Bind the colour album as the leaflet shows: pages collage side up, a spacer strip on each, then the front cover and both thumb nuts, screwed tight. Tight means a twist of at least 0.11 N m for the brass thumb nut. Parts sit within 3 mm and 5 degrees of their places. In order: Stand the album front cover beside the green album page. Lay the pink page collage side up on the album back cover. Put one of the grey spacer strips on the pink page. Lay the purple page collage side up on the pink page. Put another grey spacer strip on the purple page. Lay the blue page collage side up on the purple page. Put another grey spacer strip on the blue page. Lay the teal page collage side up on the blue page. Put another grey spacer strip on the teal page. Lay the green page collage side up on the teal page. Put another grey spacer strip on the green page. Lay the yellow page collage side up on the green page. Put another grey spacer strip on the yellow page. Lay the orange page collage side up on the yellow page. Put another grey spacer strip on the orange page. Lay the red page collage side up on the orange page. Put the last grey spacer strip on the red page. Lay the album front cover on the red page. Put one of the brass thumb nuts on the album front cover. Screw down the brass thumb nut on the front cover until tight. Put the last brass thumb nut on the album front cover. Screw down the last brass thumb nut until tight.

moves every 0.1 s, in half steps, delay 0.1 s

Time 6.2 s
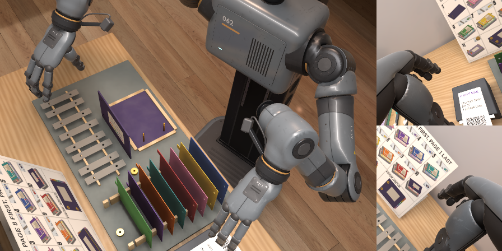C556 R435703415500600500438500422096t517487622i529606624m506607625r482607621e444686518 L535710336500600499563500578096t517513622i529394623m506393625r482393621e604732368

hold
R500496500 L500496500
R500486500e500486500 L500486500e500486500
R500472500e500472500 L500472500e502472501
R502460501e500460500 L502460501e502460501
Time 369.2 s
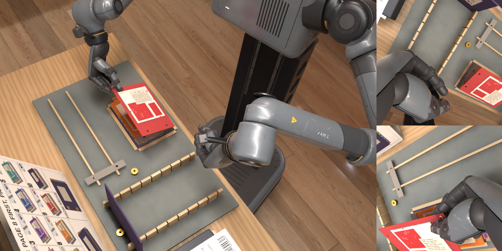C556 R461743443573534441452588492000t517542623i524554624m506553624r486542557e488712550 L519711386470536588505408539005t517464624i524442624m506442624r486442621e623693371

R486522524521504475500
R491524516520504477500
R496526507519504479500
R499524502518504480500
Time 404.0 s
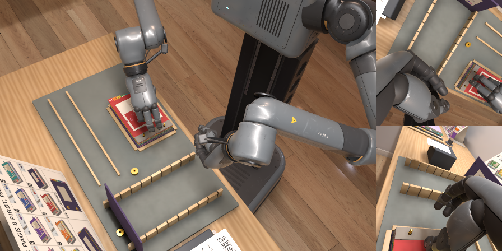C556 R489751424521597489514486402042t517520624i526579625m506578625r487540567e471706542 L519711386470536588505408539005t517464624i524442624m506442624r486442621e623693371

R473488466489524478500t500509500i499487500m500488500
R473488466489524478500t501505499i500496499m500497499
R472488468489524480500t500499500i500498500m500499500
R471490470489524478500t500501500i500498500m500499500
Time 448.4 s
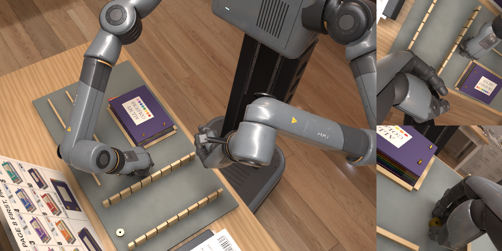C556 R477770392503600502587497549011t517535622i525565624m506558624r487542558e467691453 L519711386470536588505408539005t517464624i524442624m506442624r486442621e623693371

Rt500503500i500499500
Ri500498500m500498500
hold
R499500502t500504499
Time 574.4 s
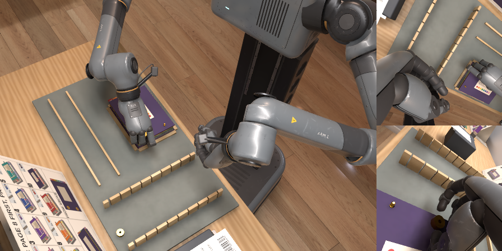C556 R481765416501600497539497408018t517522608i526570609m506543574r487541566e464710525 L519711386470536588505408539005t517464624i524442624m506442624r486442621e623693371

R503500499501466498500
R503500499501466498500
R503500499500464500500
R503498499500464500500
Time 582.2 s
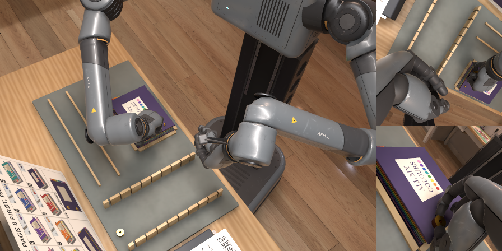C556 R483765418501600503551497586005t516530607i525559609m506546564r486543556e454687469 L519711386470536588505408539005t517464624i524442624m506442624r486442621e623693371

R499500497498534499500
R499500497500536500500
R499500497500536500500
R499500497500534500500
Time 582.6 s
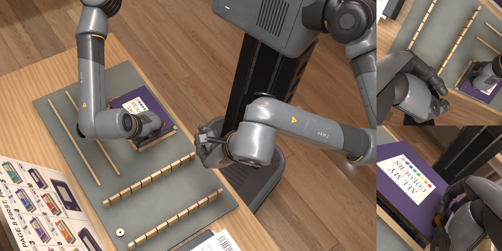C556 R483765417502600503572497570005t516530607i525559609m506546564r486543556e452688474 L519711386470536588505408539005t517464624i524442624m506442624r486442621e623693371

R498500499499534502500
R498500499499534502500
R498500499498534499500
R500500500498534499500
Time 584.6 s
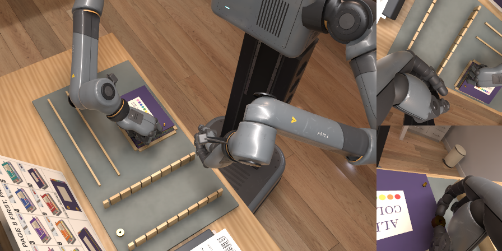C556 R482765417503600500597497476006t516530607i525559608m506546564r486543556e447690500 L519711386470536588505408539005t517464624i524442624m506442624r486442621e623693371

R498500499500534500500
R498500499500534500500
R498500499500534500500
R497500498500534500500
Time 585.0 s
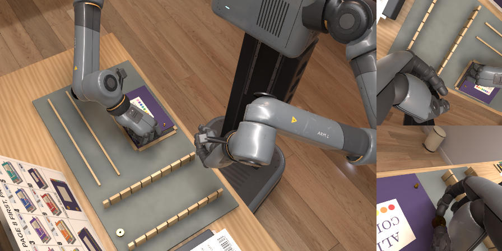C556 R482765417503600499589497455006t515530607i525559608m506546564r486543556e447690504 L519711386470536588505408539005t517464624i524442624m506442624r486442621e623693371

R497500498500534500500
R497500498499534502500
R498500499497534501500
R498500499498534499500
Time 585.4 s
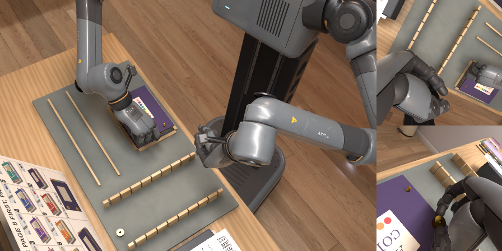C556 R482765417502600498573497432006t514530607i525559608m506546564r486543556e447687511 L519711386470536588505408539005t517464624i524442624m506442624r486442621e623693371

R498500499500536500500t507512495i499488493
R497500498500536500500
R496500500500534500500
R499500502502534501500
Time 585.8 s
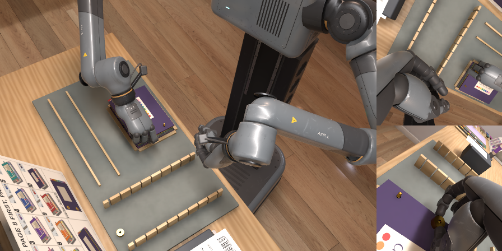C556 R481765416502600497553497416006t515530608i525558608m506546564r486543556e446684514 L519711386470536588505408539005t517464624i524442624m506442624r486442621e623693371

R501500503502534501500
R502500505500532500500
R502500505500528500500t505510496i499491494
R508500502500520500500t506511496i499490494e510522515
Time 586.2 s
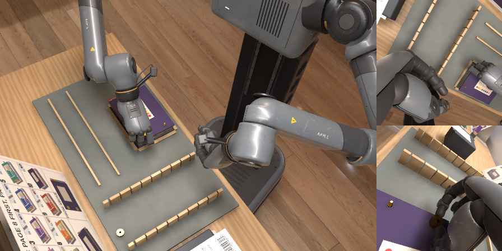C556 R481765416501600497532497405004t515531607i525558608m506546564r486543556e445680514 L519712386470536588505408539005t517464624i524442624m506442624r486442621e623693371

R514498499500516500500e534574538
R510498503501518498500e558606556
R503500506503518499500t506513495i499490495e565598551
R501502507502516501500t503512495e554570535
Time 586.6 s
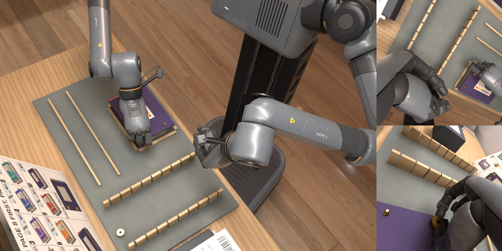C556 R481764416502600497520497402001t516533607i525556607m506546564r486543556e455698524 L519711386470536588505408539005t517464624i524442624m506442624r486442621e623693371

R501502507501510503500e529536518
Re509512508
Rt504511495i499489495
hold
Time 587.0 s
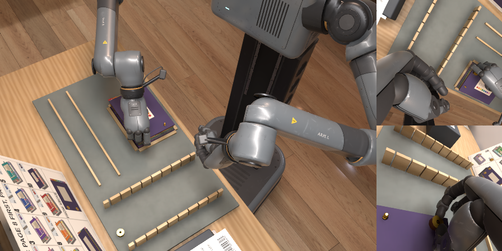C556 R481765416501600497516496401000t514534607i525555608m506546564r486543556e458702526 L519712386470536588505408539005t517464624i524442624m506442624r486442621e623693371

hold
Rt503507497i500493497
Rt501501499i500499499e508508502
Rt500499500i500501500
R502500504t500498500i500502500
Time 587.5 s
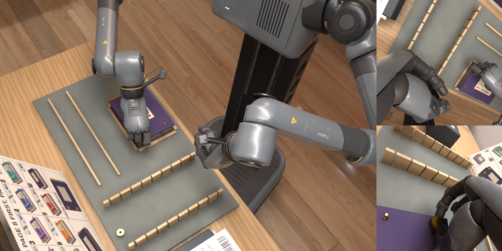C556 R481765416500600496516496401000t514534608i525555608m506546564r486543556e459703526 L519711386470536588505408539005t517464624i524442624m506442624r486442621e623693371

Rt500497500i500502500
Ri500503500
Rt502492500i501508500m500499503r500499503
Rt504488498i501512500m500498507r500498506
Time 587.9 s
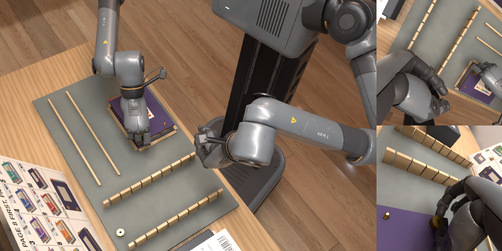C556 R481765416500600497516497401004t513532608i525559608m506545564r486543556e459703526 L519711386470536588505408539005t517464624i524442624m506442624r486442621e623693371

Rt504487499m500498507r500497507
Rt502495500m500500506r500499506
Rt500500501m500500504r500500504
Rt500503501m500500503r500500503
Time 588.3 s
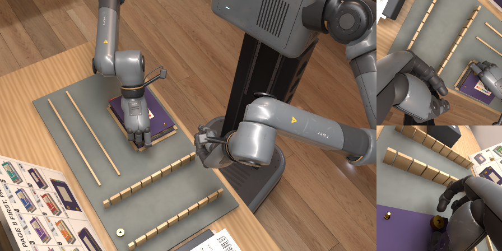C556 R481765417500600497516497401020t517520607i526570608m506544572r487540564e459703526 L519711386470536588505408539005t517464624i524442624m506442624r486442621e623693371

Rm500500502
hold
R500496500500494500500
R500490500500484500500
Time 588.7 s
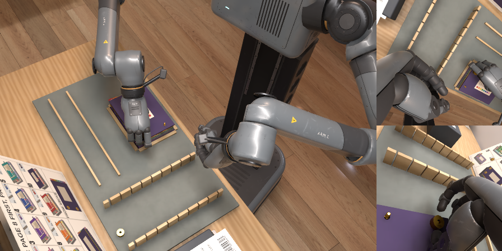C556 R481764417500600497518497402018t517522608i526570608m506544575r487540567e459703526 L519711386470536588505408539005t517464624i524442624m506442624r486442621e623693371

R500486500500476500500
R500484500500470500500
R500484500501466498500
R499488502501464498500
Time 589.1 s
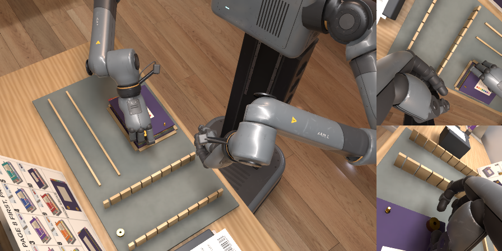C556 R481761417501600497535497406018t517522608i526570608m506544575r487540567e457701525 L519711386470536588505408539005t517464624i524442624m506442624r486442621e623693371

R499490502500464500500
R502492501500466500500
R502492501500466500500
R502492501502466501500
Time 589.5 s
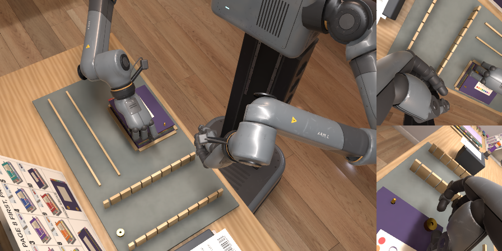C556 R481759417502600498558497419018t517522608i526570608m506544575r487540567e455700521 L519711386470536588505408539005t517464624i524442624m506442624r486442621e623693371

R502492501502466501500
R503492502502466501500
R502492504500466500500
R501492503500466500500
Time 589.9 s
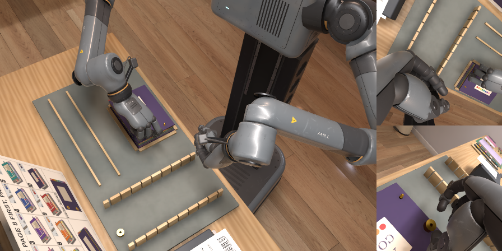C556 R482757418501600499579498439018t517522608i526570608m506544575r487540567e454700515 L519711386470536588505408539005t517464624i524442624m506442624r486442621e623693371

R502492501502466501500
R502492501502464501500
R502492501502464501500
R502494501502466501500
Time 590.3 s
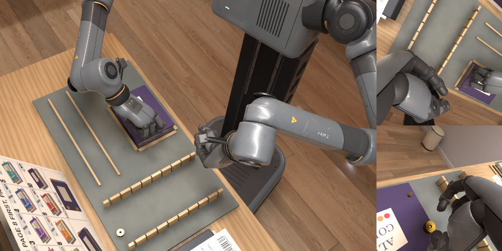C556 R482756418501600499593499463018t517522608i526570608m506544575r487540567e453700509 L519711386470536588505408539005t517464624i524442624m506442624r486442621e623693371

R500496500500466500500
R500498500500466500500
R500498500500466500500
R500498500501466498500
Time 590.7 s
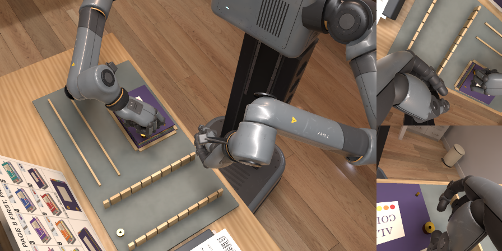C556 R482755418501600499599499488018t517522608i526570608m506544575r487540567e452699502 L519711386470536588505408539005t517464624i524442624m506442624r486442621e623693371

R500498500503466499500
R500498500502466501500
R500500500500466500500
R500500500500466500500
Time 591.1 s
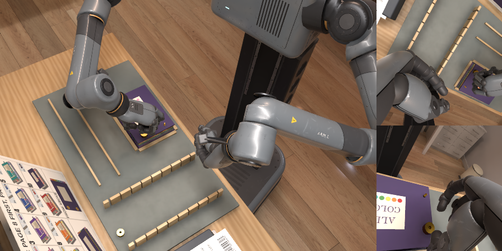C556 R482755418501600500599499510018t517522608i526570608m506544575r487540567e452699497 L519711386470536588505408539005t517464624i524442624m506442624r486442621e623693371

R500498500501466498500
R498498499501466498500
R498498499500466500500
R501498498500466500500
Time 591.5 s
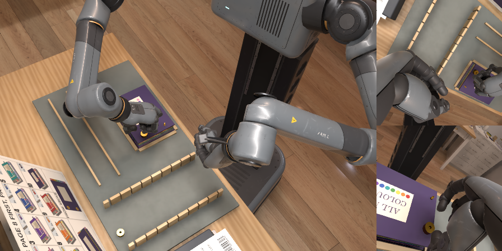C556 R481755418502600501592497539018t517522608i526570608m506544575r487540567e452697488 L519711386470536588505408539005t517464624i524442624m506442624r486442621e623693371

R500498500500466500500
R502498501500464500500
R500500500502466501500
R501498498502466501500
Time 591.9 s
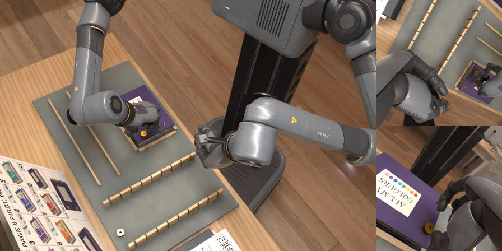C556 R481754418502600501581497559018t517522608i526570608m506544575r487540567e453696483 L519711386470536588505408539005t517464624i524442624m506442624r486442621e623693371

R501498498500468500500e498478471
R500500500500476500500e494474478
R499500502500484500500e497482485
Re499494493
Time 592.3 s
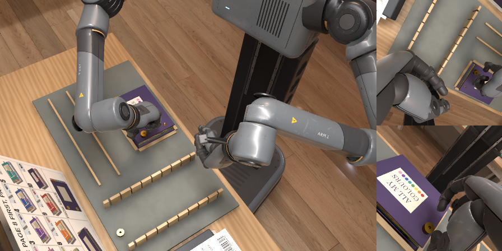C556 R481754417502600502567497574018t517522608i526570608m506544575r487540567e452692478 L519711386470536588505408539005t517464624i524442624m506442624r486442621e623693371

hold
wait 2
Ri500501501
Rt500496506i500507509m500501508
Rt499485514i501519516m500510530
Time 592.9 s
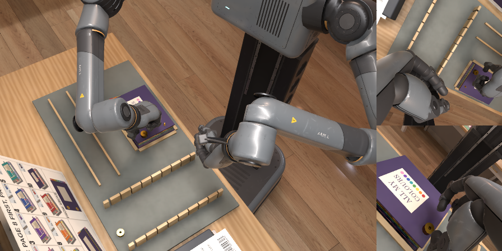C556 R481754417502600502566497575018t517522608i526571610m506544575r487540567e452691477 L519711386470536588505408539005t517464624i524442624m506442624r486442621e623693371

Rt500474514i502529513m500538545
Rt500471507i502523505m500559537
Rm500544518
Ri501506499m500525502
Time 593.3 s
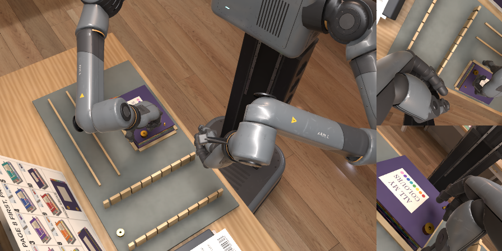C556 R481754417502600502566497575077t517497624i528600625m506579622r487540567e452691477 L519711386470536588505408539005t517464624i524442624m506442624r486442621e623693371

Rt500497499m500511499
hold
hold
hold
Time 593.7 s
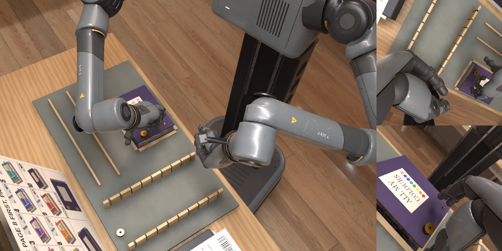C556 R481754417502600502566497575096t517488622i529605624m506606624r487540567e452691477 L519711386470536588505408539005t517464624i524442624m506442624r486442621e623693371

hold
Rt500507502i500498501m500497501
R500500500t500513502i499493501m500492501
Rt500517501i499489500m500488500
R500502500t500512500i499489500m500489500
Rt500510500i499490500m500489500
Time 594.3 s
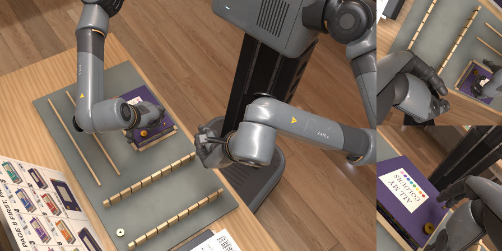C556 R481754417502600502566497575076t517503624i528594625m506597625r487540567e452691477 L519711386470536588505408539005t517464624i524442624m506442624r486442621e623693371

R500500500t500511500i499488500m500488500
Rt500515500i499489500m500488500
Rt500512500i499490500m500488500
Rt500508500i499489500m500488500
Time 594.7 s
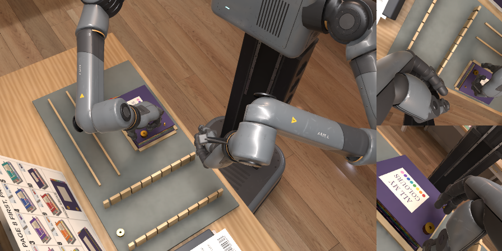C556 R481754417502600502566497575051t517515624i527582625m506584625r487540567e452691477 L519711386470536588505408539005t517464624i524442624m506442624r486442621e623693371

Rt500500499i500497499m500498499
Rt500498500i500498500m500499500
Rt500499500i500499500m500499500
Rt501509499i499494499m500494499r500500499
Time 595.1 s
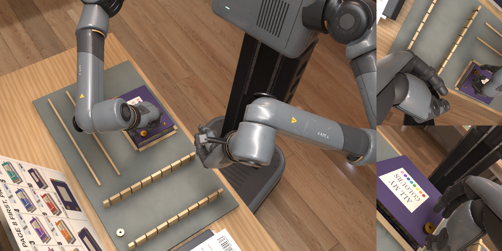C556 R481754417502600502566497575038t517520624i526574625m506575625r487540567e452691477 L519711386470536588505408539005t517464624i524442624m506442624r486442621e623693371

Rt500503500i500497500m500497500r500500501
Rt500504500i500497500m500498500r500500499
Rt499498500i500501500r500500501
Rm500499500
R500502500i500501500
hold
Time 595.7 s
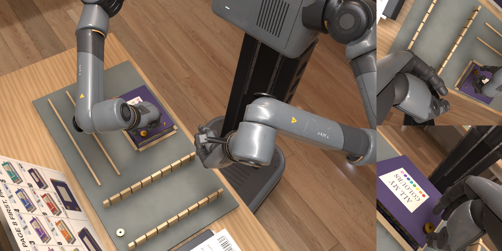C556 R481754417502600502566497575031t517523623i526571624m506571624r487540567e452691477 L519711386470536588505408539005t517464624i524442624m506442624r486442621e623693371

R502504501
R500504500
R500504500
R501506503
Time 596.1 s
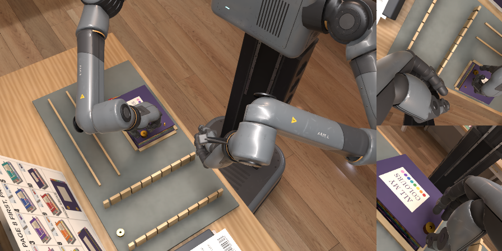C556 R481755417502600502566497575031t517523623i526571624m506571624r487540567e453691477 L519711386470536588505408539005t517464624i524442624m506442624r486442621e623693371

R501508503
R499508502
R500510500
R501510498
